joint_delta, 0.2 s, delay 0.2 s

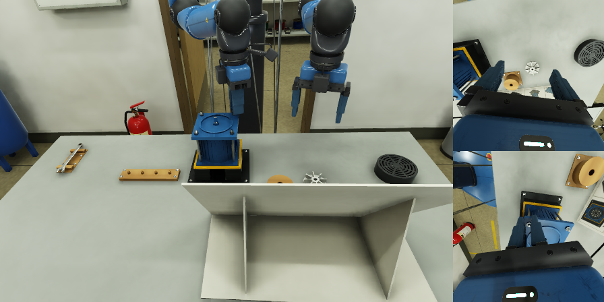R joints -29 6 99 0 -105 102, 423 -27 172, 0 0 -100, 96 29 0, 15. L joints -7 5 101 0 -105 -13, 460 171 169, 0 0 -100, 34 94 0, 94. Torso joints 840. Camera 1042 -4 525, -78 -7 -63, -5 100 -6

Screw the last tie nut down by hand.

R499495508500497263500
